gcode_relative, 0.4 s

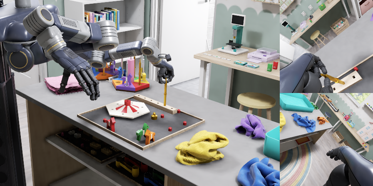R 298 -470 386, 1 0 -100, 94 -34 1, 96, tips 15 -12 123, 21 106 124, 4 106 125, -13 107 122, -28 104 102. L 594 312 146, 0 0 -100, -70 -72 0, 3, tips 18 -34 106, 18 -60 108, 7 -44 74, -9 -40 66, -21 -39 59. Base. Camera 502 -1612 816, -2 94 -35, 100 3 2

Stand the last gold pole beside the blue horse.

T2 G91 G1 X-0.1 Y-0.2 Z-0.5 A0.0 B0.0 C0.0 S0.2
T2 M100 (thumb) 0.0 -2.1 0.1
T2 M100 (index) 0.0 7.0 0.2
